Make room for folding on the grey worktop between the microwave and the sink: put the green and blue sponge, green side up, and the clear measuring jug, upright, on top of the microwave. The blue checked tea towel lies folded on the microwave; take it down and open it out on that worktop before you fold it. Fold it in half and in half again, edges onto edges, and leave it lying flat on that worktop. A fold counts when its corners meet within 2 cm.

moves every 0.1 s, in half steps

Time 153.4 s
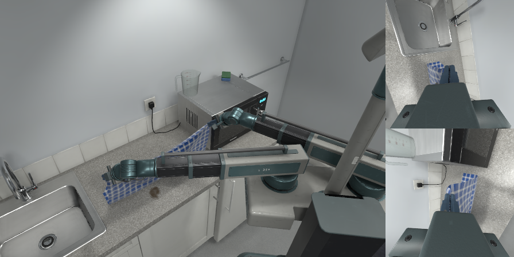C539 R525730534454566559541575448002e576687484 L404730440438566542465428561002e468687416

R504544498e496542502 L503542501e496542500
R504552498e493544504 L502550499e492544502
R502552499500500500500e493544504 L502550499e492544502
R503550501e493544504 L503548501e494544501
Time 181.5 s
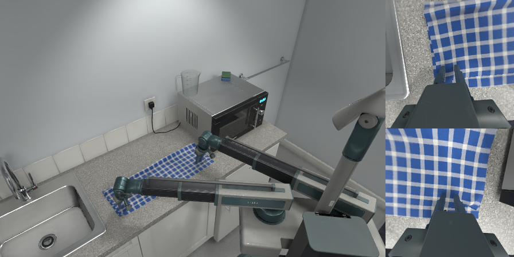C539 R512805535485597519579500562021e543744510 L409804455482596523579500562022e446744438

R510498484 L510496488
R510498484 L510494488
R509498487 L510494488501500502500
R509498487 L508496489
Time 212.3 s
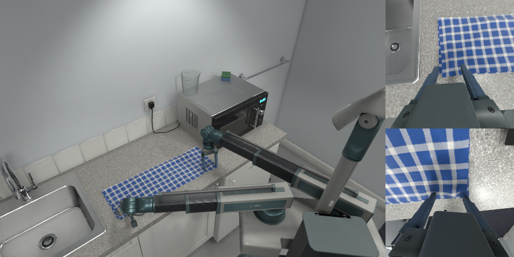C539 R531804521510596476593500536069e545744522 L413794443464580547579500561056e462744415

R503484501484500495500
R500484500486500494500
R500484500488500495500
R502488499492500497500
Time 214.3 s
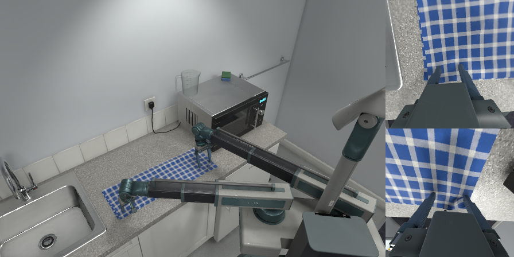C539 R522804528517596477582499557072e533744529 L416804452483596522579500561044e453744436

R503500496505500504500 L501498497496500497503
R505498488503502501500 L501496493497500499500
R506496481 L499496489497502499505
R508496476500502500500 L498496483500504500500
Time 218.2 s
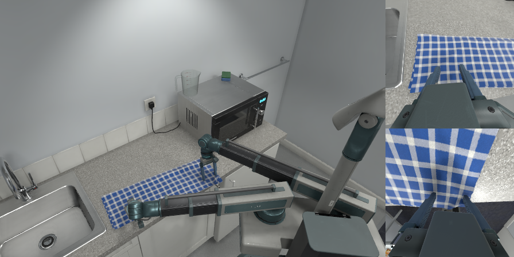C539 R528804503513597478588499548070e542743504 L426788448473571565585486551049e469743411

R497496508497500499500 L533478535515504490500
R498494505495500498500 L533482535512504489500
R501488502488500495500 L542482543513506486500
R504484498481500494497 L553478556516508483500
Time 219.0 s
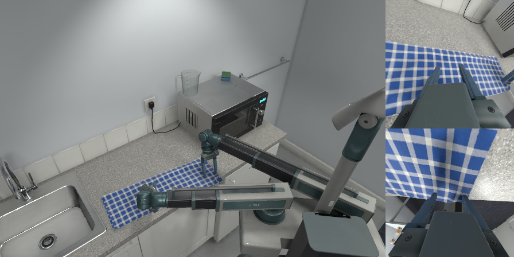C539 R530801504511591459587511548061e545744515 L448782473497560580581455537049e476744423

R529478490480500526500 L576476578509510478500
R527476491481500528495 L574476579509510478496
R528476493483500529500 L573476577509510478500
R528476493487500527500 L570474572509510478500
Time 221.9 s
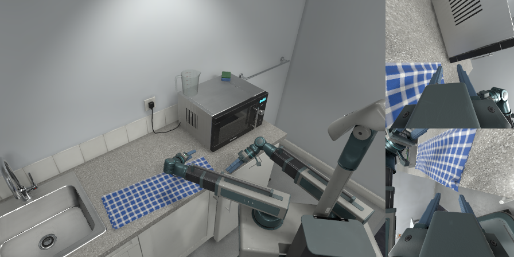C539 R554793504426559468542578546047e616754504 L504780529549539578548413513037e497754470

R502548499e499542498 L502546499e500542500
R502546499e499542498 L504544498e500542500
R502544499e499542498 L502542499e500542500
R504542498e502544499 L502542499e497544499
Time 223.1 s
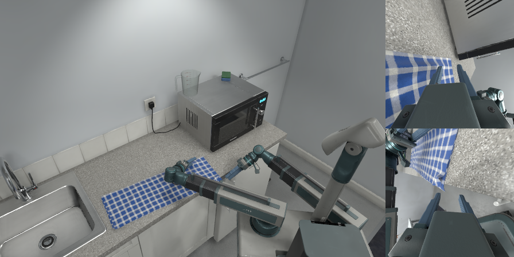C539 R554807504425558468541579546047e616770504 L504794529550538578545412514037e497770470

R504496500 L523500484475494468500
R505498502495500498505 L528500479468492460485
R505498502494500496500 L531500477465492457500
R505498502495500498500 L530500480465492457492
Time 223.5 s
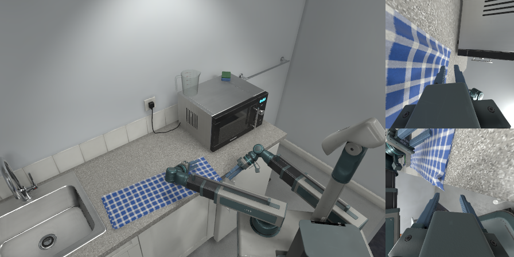C539 R555807504426558465543580542052e616770506 L511795525558539572513409539016e498770469

R505498502496500497500 L530498480463492458500
R505498502496502497505 L531496477463492458494
R505498502495502498500 L531496477462492461500
R505496502495500498500 L531494477462492461500
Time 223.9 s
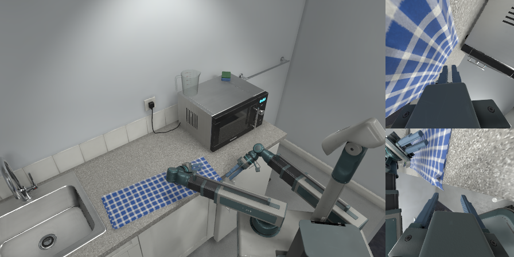C539 R556807505427558464544581539057e616770507 L517795520566539565483424563010e499770469

R505496502495500498500 L529494478460492462500
R505498502495500498503 L531494477459492463496
R505498502 L535496476458490465500
R503498501497500499500 L538498474459486467500
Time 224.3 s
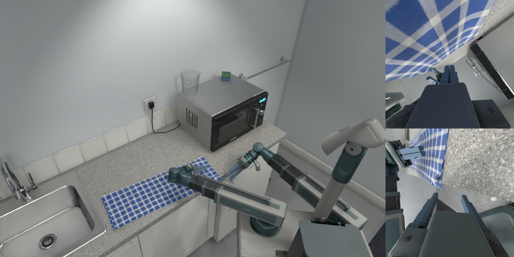C539 R556807505428558462545581537060e616770509 L523795516572538558462451579001e502770469

L542502472458482470500
R502498499 L545506470456480471500
L545510470459480476500
L542512472464482482500
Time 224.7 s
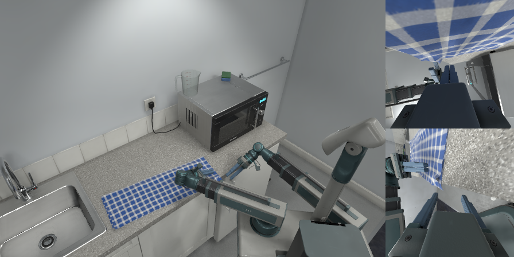C539 R557807506428558461546581536060e616770509 L534797509572542556442491581001e511770464

L536516477474488493500
L529518483483494502500
L520518487490498507500
L513516491495500507500
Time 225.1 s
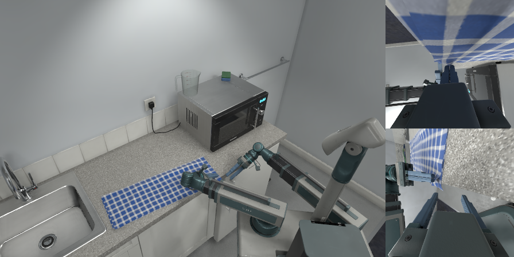C539 R557807506428558462546581536060e616770509 L539801506569549554438500579001e519770461

L509512495495500507500
L507510496496500506500
L505506497
L502498499
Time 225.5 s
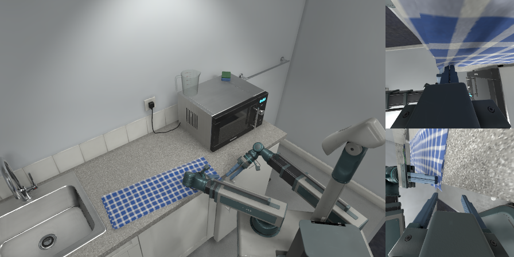C539 R557807506428558462546581536060e616770509 L540803505567552553438500579001e521770461

L499490498503500496500
L495478498507500492500
L478466505515498490500
L462458513521494492500
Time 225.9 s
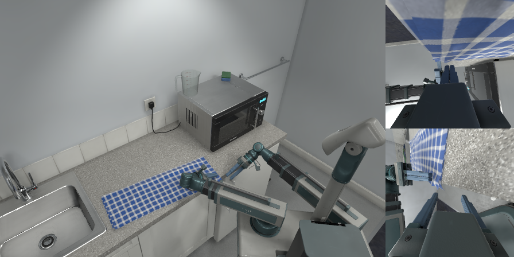C539 R557807506428558461546581536060e616770509 L536798506569544557437497578001e518770460

L453462517520492494500
L455470516517492498500
L473482509
L495492503504498500500
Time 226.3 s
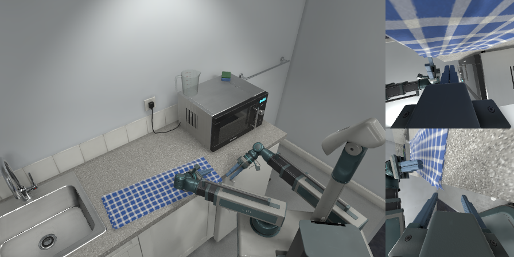C539 R556807506428558461546581536060e616770509 L528794509567537564434491574001e510770459

hold
L502496499500500500500
L500498500501500502506
R498498496 L494498505509502509500
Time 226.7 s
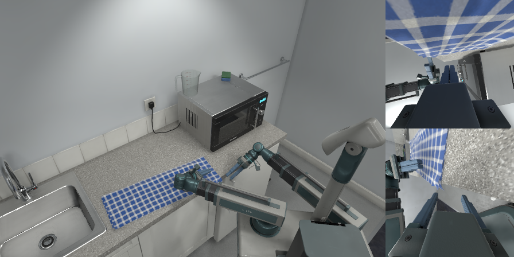C539 R557807506428558462546581536060e616770509 L528793509567537565434490574001e510770459

R493498495499500498503 L484498513519506520508
R488500495496500497500 L474500520528510528500
R484500495495498496505 L468500525534512536505
R483500493495498496500 L464500527536512540500
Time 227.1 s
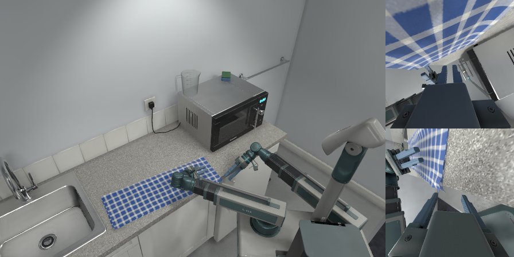C539 R553807504430558459548581534063e613770510 L521794514563537568446458573013e506770461

R482500491496500497507 L463498528537512542505
R484498490496500497500 L465498529537512542500
R484498490496500497500 L465496529535512543504
R482500491496500497500 L468496525535512543500
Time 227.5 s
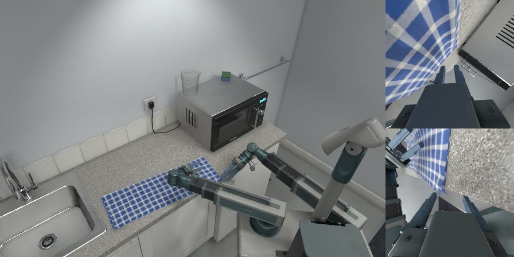C539 R550807503431559458549581532067e608770509 L514794520558537572468429563022e501770465

R481498489 L472496521533512544504
R479498486499500498500 L478498518533514544500
R478498484 L482498518532516544504
R477498485 L484498517532516544500
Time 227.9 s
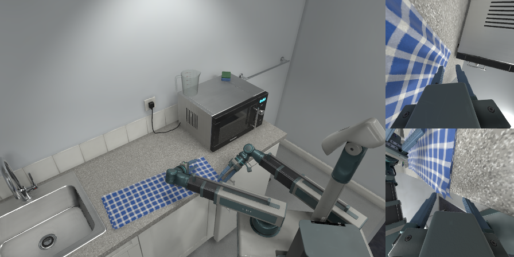C539 R544808500432560457551580531067e604770508 L508794525553538576506409541030e498770467

R477496485 L485496514532516544504
R477496485 L487496514532516544500
R478496484500500500496 L487496514529514544500
R485496488 L490496512522512534500
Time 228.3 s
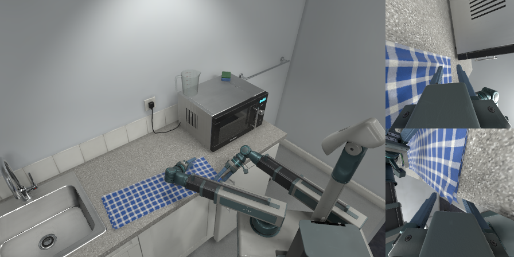C539 R539808496432559457551580531067e599770505 L505794528550537578540410518034e497770469

R489496492500500500483 L493496508516510523500
L497496504509504513500
R502496499501500502475 L500496500503500505503
R504494500
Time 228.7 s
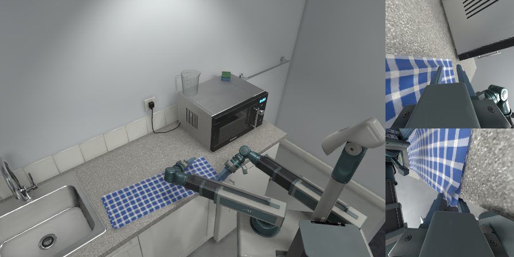C539 R538808496432559457550581531035e598770505 L504794529549537579548413512034e497770470

R504494500498500501490
R504496500498500501490
R504496500500500500490
R504496500501500502490
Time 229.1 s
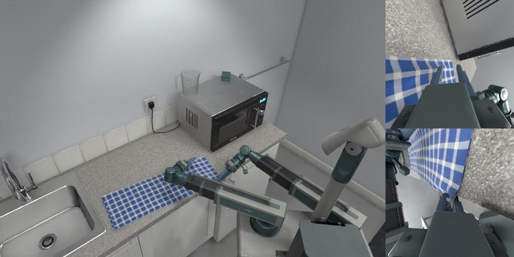C539 R538807496431559457550581531016e599770505 L504794529549537579548413512034e496770470

R503496501501500502492
R503496501500500500493
R503496501500498500495
hold
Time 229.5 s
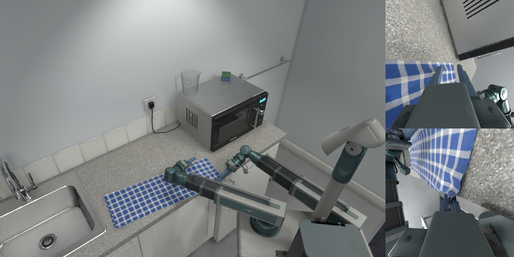C539 R539807496431558456549581531006e599770505 L504794529549537579547413512037e496770470

R502496499501500502500
hold
hold
hold
R502496499501498502500
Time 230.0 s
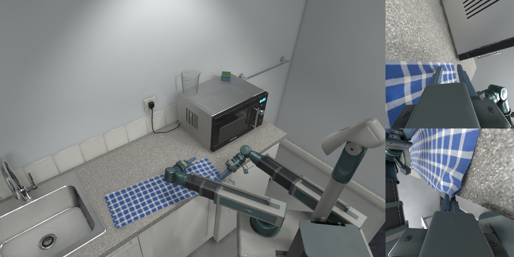C539 R539807496431558457548582532003e599770505 L504794529549537579547413512037e496770470

hold
R502498499500500500500
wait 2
R500496500
R500490500e500492500 L502488499e498492501
R502476499e500478500 L502476499e498478501
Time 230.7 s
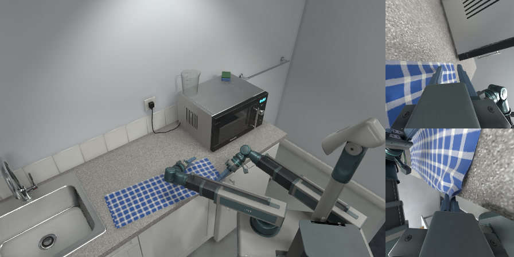C539 R539806497431558456548582532003e599770506 L504793529549537579547413512037e496770470

R502460499e502466499 L502460499e498466501
R502448499e503458501 L502448499e498458501
R502440499e505456502 L502438499e497456499
R502442499e504456500 L502442499e497456499
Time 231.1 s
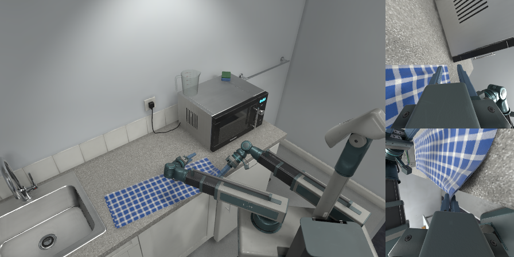C539 R539798497431557456547582532003e599761506 L504785529549537579547413511037e496761469

R502446499e502456499 L502446499e498456501
R502450499e502458499 L502450499e498458501
R502450499e502458499 L502450499e498458501
R502448499e502458499 L504448498e498458501
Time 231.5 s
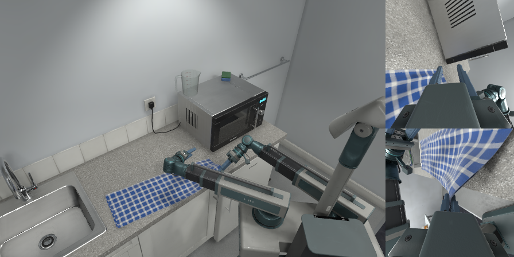C539 R539786497430556456547583531003e599751506 L504774529549536579547412511037e496751469

R504452498e501458497 L504450498e498458501
R504462498e498458496 L502462499e499458503
R501478497e496476497 L502478499e499476503
hold
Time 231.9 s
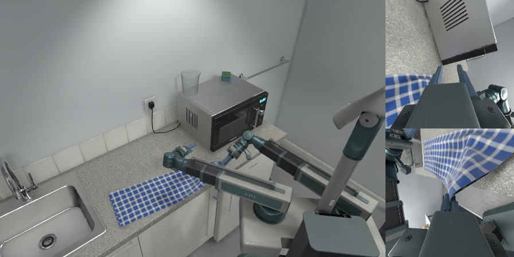C539 R539779496431558456548582532003e599742505 L504766529549538579548413512037e497742470

hold
hold
hold
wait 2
R506504499503500496500 L507506501498502505500
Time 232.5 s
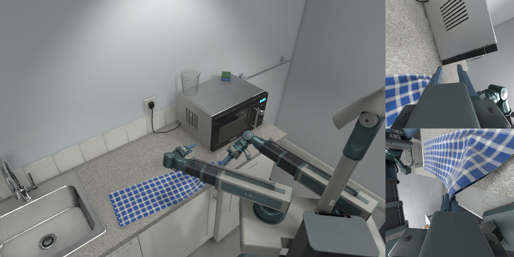C539 R539779496431558456548581532003e599743505 L504767529549538579548413512037e497743470

R511512499504500494500 L513518504494502510500
R517518498505500488500 L522532507490502516500
R522526500508500485500 L527544509487504522500
R526530498509498482500 L531550511484504526500
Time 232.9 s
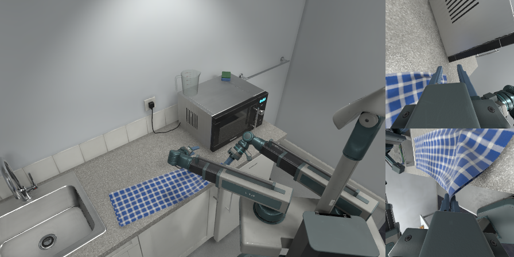C539 R542784497437566459556575536003e599743504 L508775532545551573560422518037e502743473

R526532498511498481500 L532552510482504527500
R529530499511498481500 L537550510481506528500
R529528496509498482500 L539548510480508526497
R529524496510498484500 L540546509479508524500
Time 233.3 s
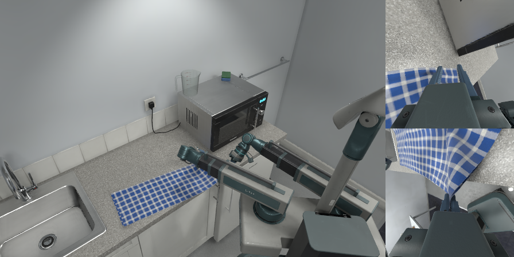C539 R548791496448577463564564542003e599743502 L516787534536570562575439525037e513743480

R531522495511498486500 L544544507479506524500
R530518493509498487500 L544538507481506523500
R527516495507498487500 L539532505481506521500
R521512496505500488500 L529524503486506516500
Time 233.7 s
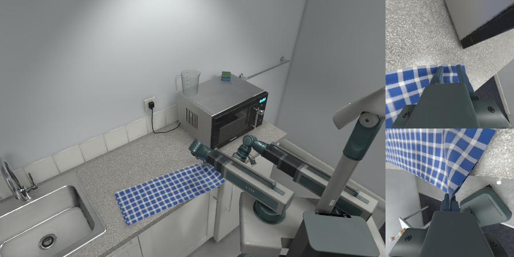C539 R554795496456584468570555546003e600743498 L525795536526583549585456529034e526743487

R513506495504500494500 L521514501490504512500
R509502495503500496500 L512506501
L506500499498500501500
hold
